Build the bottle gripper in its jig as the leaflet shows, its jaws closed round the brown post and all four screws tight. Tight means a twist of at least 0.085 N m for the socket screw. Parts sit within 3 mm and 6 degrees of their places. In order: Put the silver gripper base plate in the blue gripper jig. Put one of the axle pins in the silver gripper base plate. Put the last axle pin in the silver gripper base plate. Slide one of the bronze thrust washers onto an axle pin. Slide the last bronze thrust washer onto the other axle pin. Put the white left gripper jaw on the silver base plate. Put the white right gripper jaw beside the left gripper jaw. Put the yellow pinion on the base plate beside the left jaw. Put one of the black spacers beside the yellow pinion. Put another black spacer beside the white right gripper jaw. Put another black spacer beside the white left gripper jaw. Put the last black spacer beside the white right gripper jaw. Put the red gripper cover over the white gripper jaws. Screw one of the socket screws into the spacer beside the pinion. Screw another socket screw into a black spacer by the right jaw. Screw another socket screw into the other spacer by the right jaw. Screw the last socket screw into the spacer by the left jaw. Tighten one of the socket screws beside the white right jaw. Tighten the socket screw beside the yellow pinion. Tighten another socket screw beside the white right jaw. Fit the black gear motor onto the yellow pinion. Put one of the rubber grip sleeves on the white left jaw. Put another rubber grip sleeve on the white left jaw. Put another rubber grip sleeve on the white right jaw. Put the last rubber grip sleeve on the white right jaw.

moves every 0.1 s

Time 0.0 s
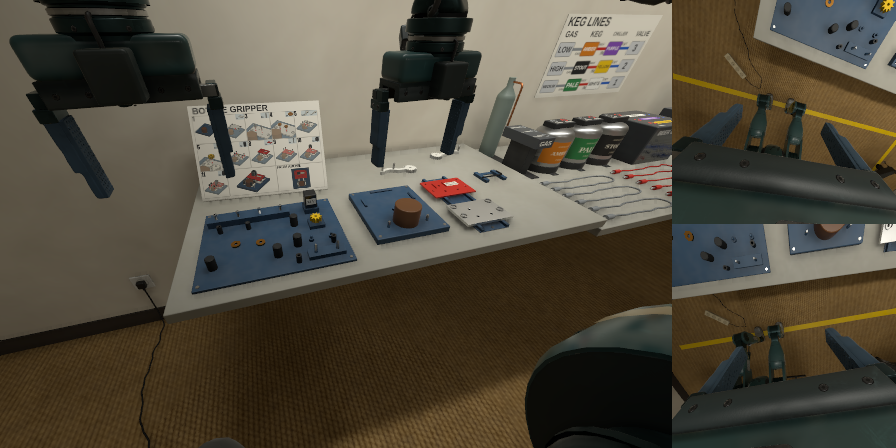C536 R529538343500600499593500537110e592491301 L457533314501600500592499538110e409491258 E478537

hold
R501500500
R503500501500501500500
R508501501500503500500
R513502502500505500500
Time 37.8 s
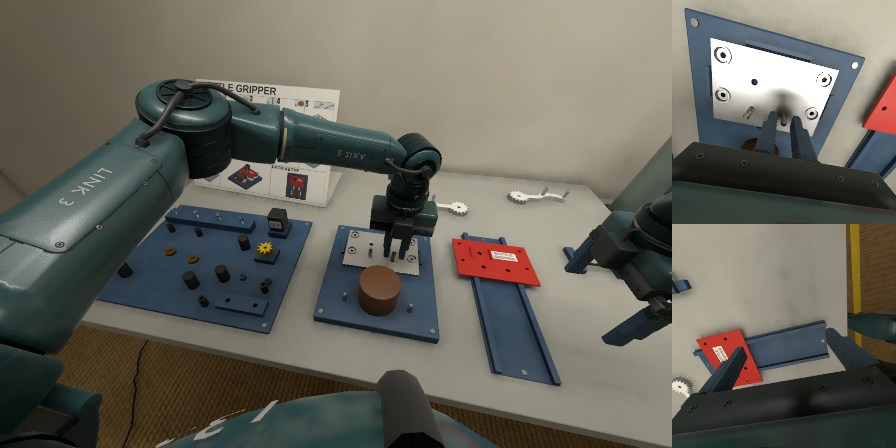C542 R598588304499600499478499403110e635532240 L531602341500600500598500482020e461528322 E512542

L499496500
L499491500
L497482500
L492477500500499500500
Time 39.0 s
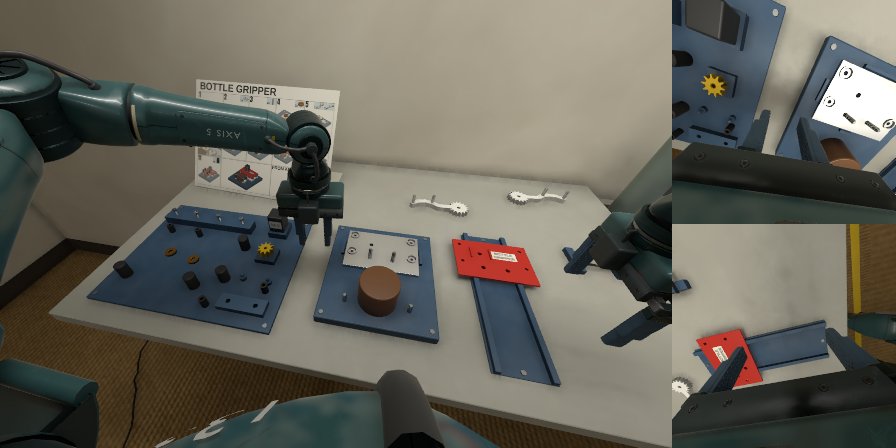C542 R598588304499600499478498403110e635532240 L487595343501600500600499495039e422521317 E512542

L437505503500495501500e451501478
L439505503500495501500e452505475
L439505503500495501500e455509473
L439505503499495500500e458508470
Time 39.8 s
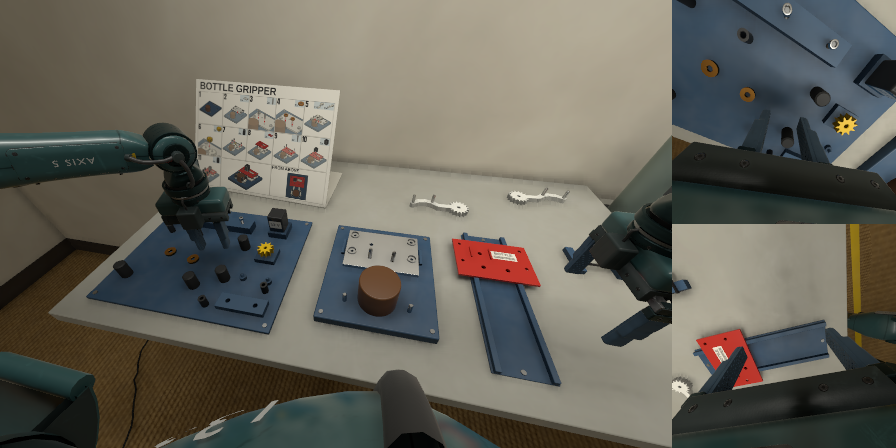C542 R598588304499600499478499403110e635532240 L435601344501600499599499511039e386528293 E512542

L455516502500496501500
L466517501500496500500
L480515501500497500500
L491511501
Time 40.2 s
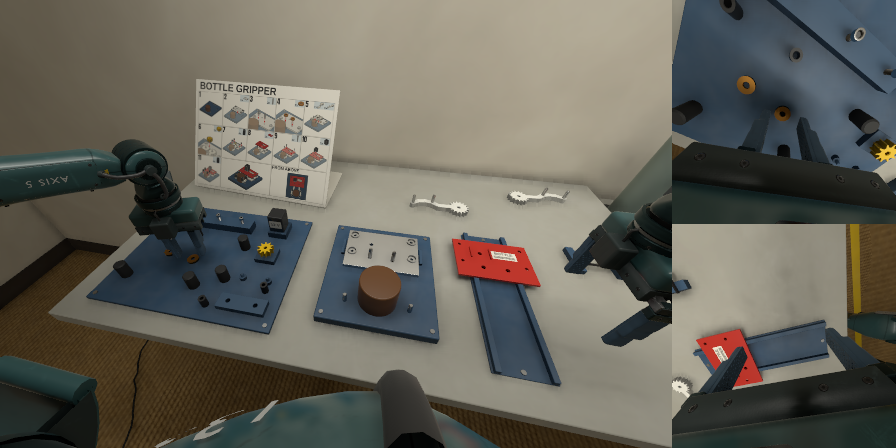C542 R598588304499600499478499403110e635532240 L422607345501600499599499516039e381533286 E512542

L497507500
L500504500
hold
hold
hold
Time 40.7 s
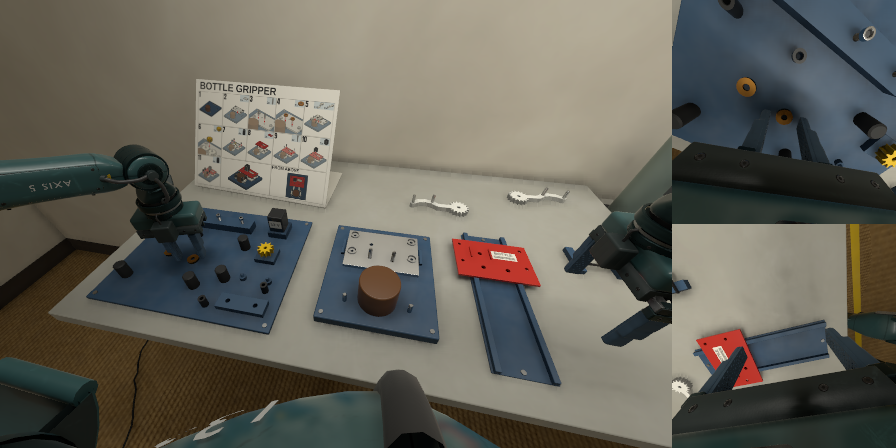C542 R598588304499600499478499403110e635532240 L422609345500600499599500516039e381533286 E512542

L500503501
L500505501
L500506500e503497504
L500505500e502498503
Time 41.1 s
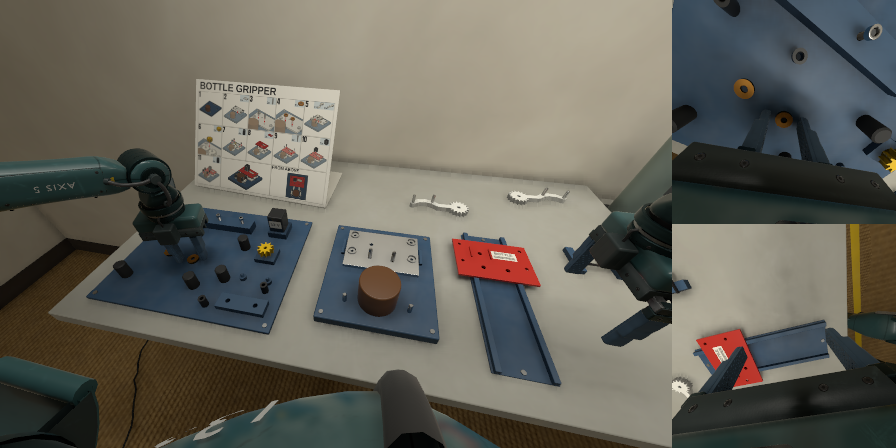C542 R598588304499600499478499403110e635532240 L422611345500600499599500516039e381533286 E512542

Le500499500
hold
hold
L500500499500499500462
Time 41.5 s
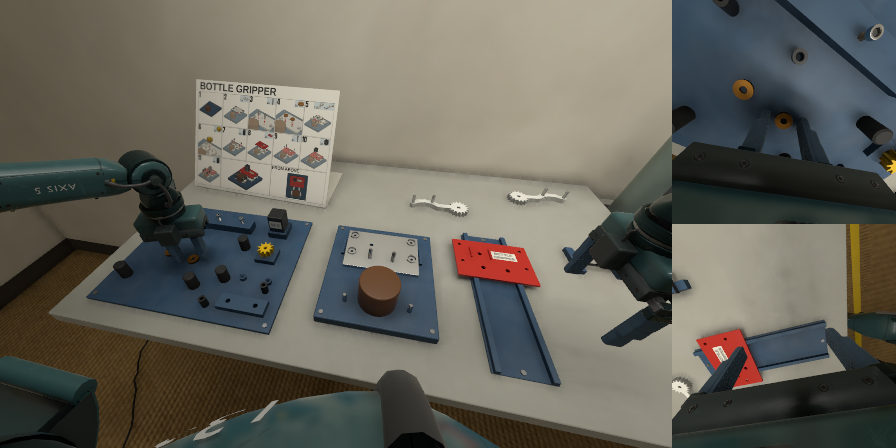C542 R597588304499600499478499403110e635532240 L422611345500600500599500516039e381533287 E512542

hold
L500500500
hold
hold
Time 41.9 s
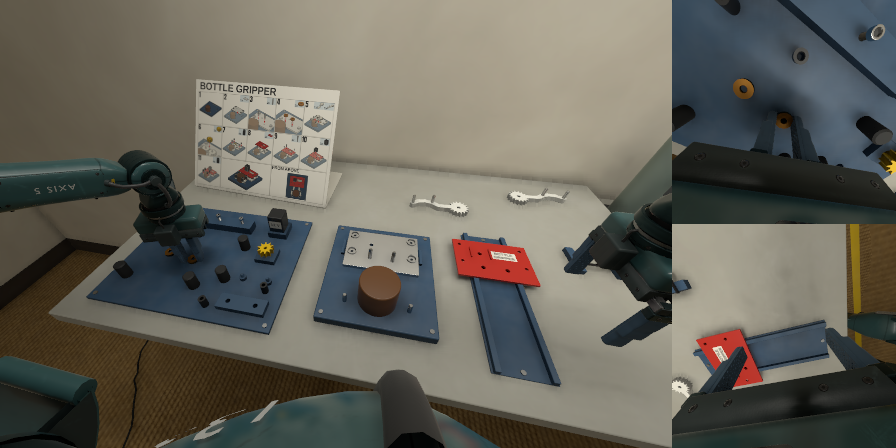C542 R598588304499600499478499403110e635532240 L422611345500600500599500517021e381533286 E512542

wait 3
L500496500
L501491500
L506484500
L514479499
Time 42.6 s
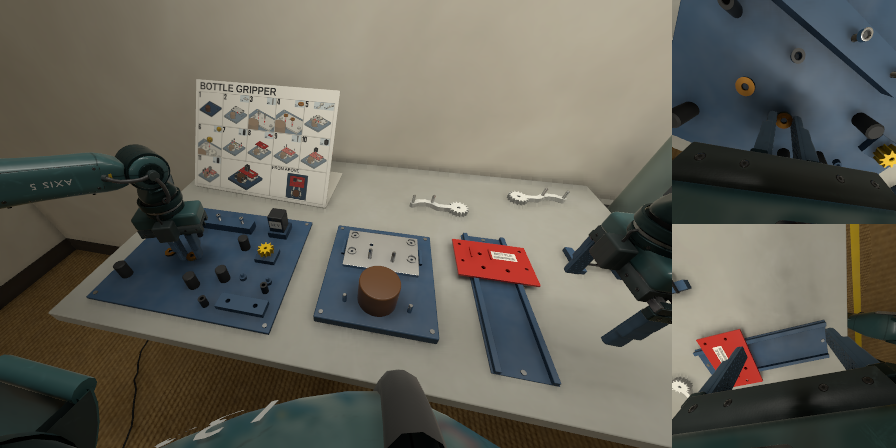C542 R598588304499600499478499403110e635532240 L423608345500600500599500517021e381532286 E512542

L528479499
L540481499
L551484499
L557487499e529483531
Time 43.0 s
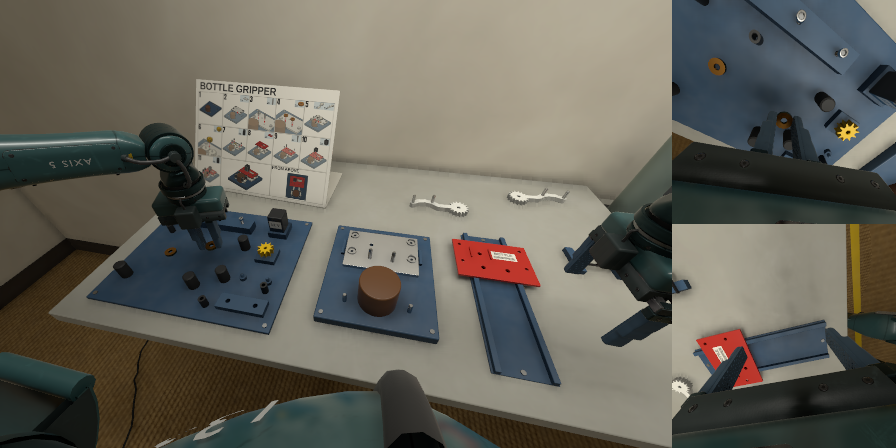C542 R598588304499600499478499403110e635532240 L439599345500600500599500517021e386528293 E512542

L561489499
L562489498
L562491498
L561491499
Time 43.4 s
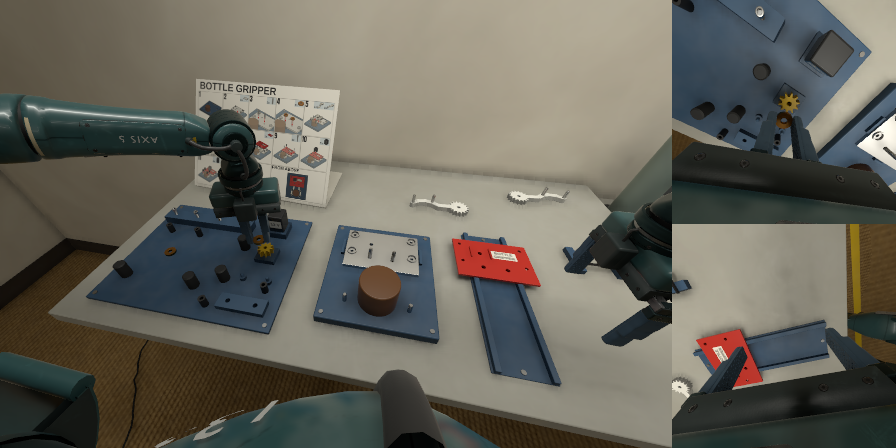C542 R598588304499600499478499403110e635532240 L465595344500600499599500517021e403522307 E512542

L561492499e547490525
L561493498e550490522
L561493498
L561495498
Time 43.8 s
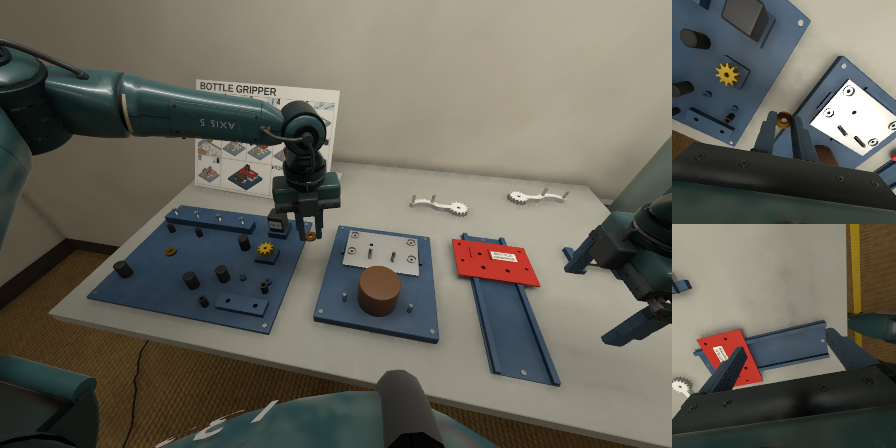C542 R597588304499600499478499403110e635532240 L492592344500600499599500517021e424519317 E512542

L560498499
L555501499
L543506499
L530511499
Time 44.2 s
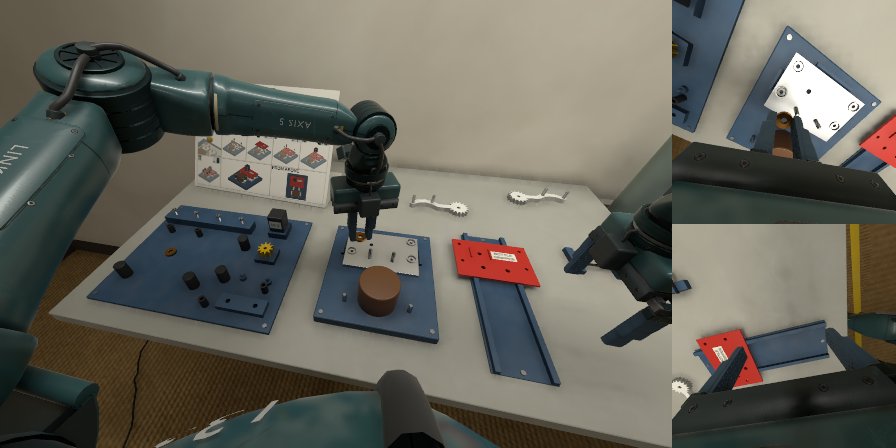C542 R597588304499600499478499403110e635532240 L515592343500600499599501517021e445521322 E512542

L516513500e517505501
L506512501
L500508501
hold
